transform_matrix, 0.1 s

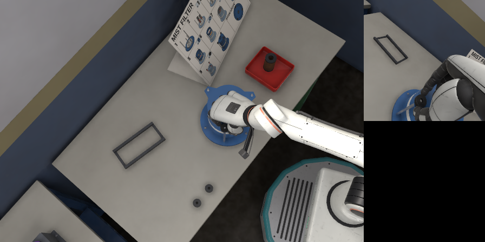R 562 -85 1053, 0 0 -100, 95 -32 0, 14, tips 21 42 176, 22 92 178, 9 61 105, -14 57 94, -30 56 85. Camera 474 298 2308, 18 -27 -95, -95 -29 -9
matrix: 0.317 0.948 -0.001 0.562 0.948 -0.317 -0.001 -0.085 -0.001 0.000 -1.000 1.053; gripper: 0.014; thumb: 0.021 0.042 0.176; index: 0.022 0.092 0.178; middle: 0.009 0.061 0.105; ring: -0.014 0.057 0.094; little: -0.030 0.056 0.085

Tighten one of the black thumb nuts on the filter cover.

gripper: 0.011; thumb: 0.021 0.044 0.176; index: 0.021 0.089 0.178
